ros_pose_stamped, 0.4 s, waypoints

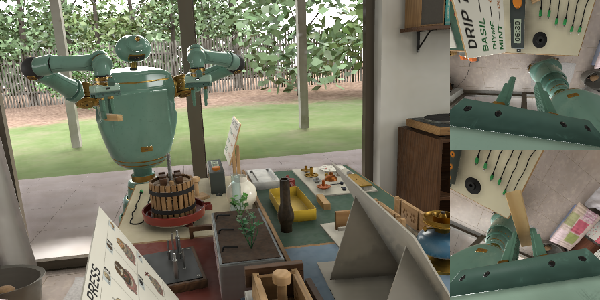R 420 -200 1135, 0 0 -100, 40 -92 0, 23. L 417 199 1138, 0 0 -100, -50 -86 0, 40. Base. Camera 2116 -442 1332, -89 39 -22, 41 91 -7
right_pose: {position: {x: 0.4196, y: -0.1997, z: 1.1353}, orientation: {x: 0.979, y: 0.206, z: 0.001, w: 0.001}}
right_gripper: {position: 0.0228}
left_pose: {position: {x: 0.4167, y: 0.1990, z: 1.1379}, orientation: {x: -0.966, y: 0.260, z: 0.002, w: 0.000}}
left_gripper: {position: 0.0400}
base: {forward: 0.0000, left: 0.0000, turn_left: 0.000}

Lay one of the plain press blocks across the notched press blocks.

right_pose: {position: {x: 0.4202, y: -0.1990, z: 1.1352}, orientation: {x: 0.979, y: 0.206, z: 0.001, w: 0.001}}
right_gripper: {position: 0.0000}
left_pose: {position: {x: 0.4171, y: 0.1996, z: 1.1376}, orientation: {x: -0.966, y: 0.260, z: 0.002, w: 0.000}}
base: {forward: 0.0029, left: 0.0590, turn_left: -0.103}
